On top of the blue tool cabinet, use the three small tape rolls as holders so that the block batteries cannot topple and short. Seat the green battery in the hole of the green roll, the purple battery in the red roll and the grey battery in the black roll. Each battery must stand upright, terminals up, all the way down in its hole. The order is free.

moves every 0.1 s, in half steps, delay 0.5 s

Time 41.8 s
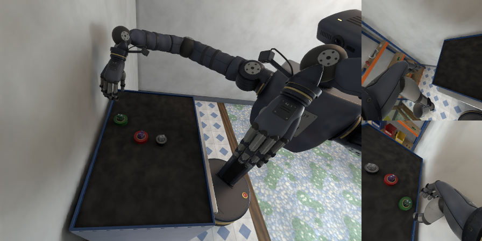C547 R457616389500600500479500402052t515513624i521580625m504580625r487581622l473583609e526583451 L561575310500600500566500575096t515512623i521394624m504394625r487393622l472396602e644522281

done
